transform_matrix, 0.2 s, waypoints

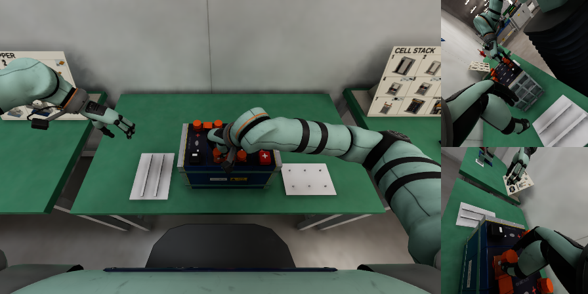R 366 10 249, 0 0 -100, 71 71 0, 13, tips 13 21 104, 12 56 105, 5 37 53. L 404 294 282, 0 0 -100, -1 100 0, 38, tips 13 -14 104, 18 -65 105, 3 -65 105. Base. Head 0 54. Camera 90 1 705, 54 0 -84, 0 -100 0
right matrix: -0.707 0.707 0.002 0.366 0.707 0.707 -0.003 0.010 -0.003 -0.001 -1.000 0.249; gripper: 0.013; thumb: 0.013 0.021 0.104; index: 0.012 0.056 0.105; middle: 0.005 0.037 0.053
left matrix: -1.000 -0.012 -0.004 0.404 -0.012 1.000 -0.001 0.294 0.004 -0.001 -1.000 0.282; gripper: 0.038; thumb: 0.013 -0.014 0.104; index: 0.018 -0.065 0.105; middle: 0.003 -0.065 0.105
base: 0.000 0.000 0.000
head: -0.001 0.950

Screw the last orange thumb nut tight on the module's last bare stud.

right matrix: -0.707 0.707 0.002 0.362 0.707 0.707 -0.003 0.008 -0.003 -0.001 -1.000 0.245; gripper: 0.000; thumb: 0.014 0.035 0.100; index: 0.015 0.042 0.101; middle: 0.005 0.037 0.052
left matrix: -1.000 -0.012 -0.005 0.404 -0.012 1.000 -0.001 0.295 0.005 -0.001 -1.000 0.281; middle: 0.003 -0.064 0.105
